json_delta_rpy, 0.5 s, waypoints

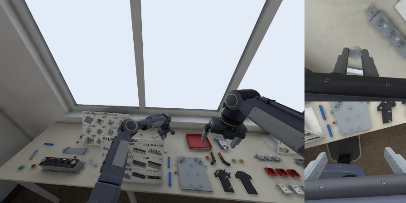R 400 -198 428, 0 0 -100, 0 -100 0, 110. L 631 56 83, 0 0 -100, -73 68 0, 24. Base. Camera 60 20 830, 81 20 -55, 24 -97 0

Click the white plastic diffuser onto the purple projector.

{"right": {"position": {"x": 0.1, "y": 0.6, "z": 0.1}}, "left": {"position": {"x": -50.1, "y": 150.7, "z": 92.1}, "rotation": {"roll": -0.1, "pitch": 0.1, "yaw": 31.2}, "grip": 0.00}, "base": {"forward": 0.0, "left": 0.1, "turn_left": 0.0}}
